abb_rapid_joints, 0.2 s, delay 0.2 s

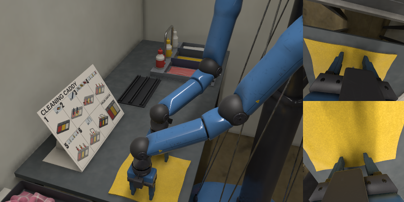R joints -25 7 74 0 -82 -27, 434 -47 836, 0 0 -100, 79 -61 0, 60. L joints -12 27 46 0 -73 65, 555 111 836, 0 0 -100, 79 -61 0, 60. Torso joints 832. Base. Camera 749 770 1708, -27 -78 -56, -95 33 0
T_ROB_R: MoveAbsJ [-25.3,7.4,74.4,0.1,-81.8,-26.8], vmax, fine, tool0;
T_ROB_R: g_MoveTo 60.1;
T_ROB_L: MoveAbsJ [-12.4,26.7,46.1,0.0,-73.0,64.6], vmax, fine, tool0;
T_ROB_L: g_MoveTo 59.7;
Set_torso [831.6];
Set_base [0.0,0.0,0.0];

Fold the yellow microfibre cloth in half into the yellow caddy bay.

T_ROB_R: MoveAbsJ [-25.3,7.6,73.6,0.1,-81.2,-26.8], vmax, fine, tool0;
T_ROB_R: g_MoveTo 57.1;
T_ROB_L: MoveAbsJ [-12.4,27.1,44.8,0.0,-72.1,64.6], vmax, fine, tool0;
T_ROB_L: g_MoveTo 56.7;
Set_base [0.0,-0.1,0.0];
